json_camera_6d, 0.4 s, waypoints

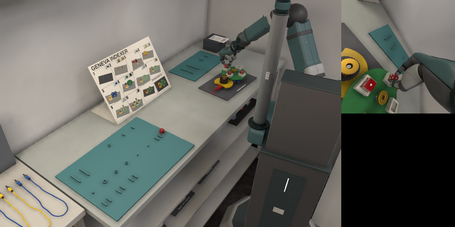R 318 -279 1830, 20 64 75, -73 -41 55, 6, tips 15 31 124, 16 60 126, 7 45 63. Base. Camera 960, -1 -80 -60
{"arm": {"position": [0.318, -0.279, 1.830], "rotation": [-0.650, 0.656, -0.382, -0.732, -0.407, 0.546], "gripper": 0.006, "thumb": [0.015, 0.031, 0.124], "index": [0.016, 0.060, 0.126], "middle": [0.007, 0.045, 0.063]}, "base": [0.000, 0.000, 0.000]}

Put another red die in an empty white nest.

{"arm": {"position": [0.317, -0.275, 1.832], "rotation": [-0.649, 0.656, -0.385, -0.734, -0.406, 0.544], "gripper": 0.000, "thumb": [0.016, 0.042, 0.121], "index": [0.018, 0.049, 0.122], "middle": [0.007, 0.045, 0.063]}, "base": [0.000, 0.000, 0.000]}
